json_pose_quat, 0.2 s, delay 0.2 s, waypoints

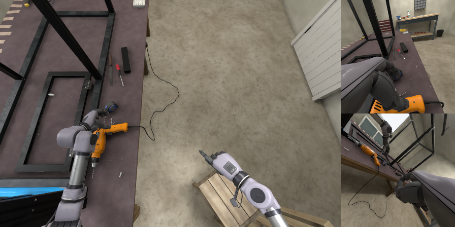R 270 -189 190, 39 14 -91, 61 70 37, 0, tips 33 78 95, 26 110 122, 5 40 64, -11 38 58, -27 36 54. L 476 332 149, 14 -41 -90, -94 -34 1, 62, tips 15 -9 125, 24 -85 125, 5 -85 125, -14 -86 122, -35 -82 111. Base. Camera 216 0 908, 36 0 -93, -1 -100 0
{"right": {"position": [0.270, -0.189, 0.190], "rotation": [0.160, 0.362, 0.908, 0.138], "gripper": 0.000, "thumb": [0.033, 0.078, 0.095], "index": [0.026, 0.110, 0.122], "middle": [0.005, 0.040, 0.064], "ring": [-0.011, 0.038, 0.058], "little": [-0.027, 0.036, 0.054]}, "left": {"position": [0.476, 0.332, 0.149], "rotation": [0.129, 0.799, -0.559, 0.178], "gripper": 0.062, "thumb": [0.015, -0.009, 0.125], "index": [0.024, -0.085, 0.125], "middle": [0.005, -0.085, 0.125], "ring": [-0.014, -0.086, 0.122], "little": [-0.035, -0.082, 0.111]}, "base": [0.000, 0.000, 0.000]}

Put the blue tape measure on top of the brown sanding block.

{"right": {"position": [0.270, -0.189, 0.189], "thumb": [0.034, 0.079, 0.095], "index": [0.026, 0.110, 0.121], "middle": [0.005, 0.040, 0.063]}, "left": {"position": [0.537, 0.381, 0.129], "rotation": [0.096, 0.874, -0.436, 0.192], "thumb": [0.015, -0.008, 0.125], "middle": [0.005, -0.086, 0.125], "ring": [-0.015, -0.085, 0.122], "little": [-0.036, -0.087, 0.109]}}
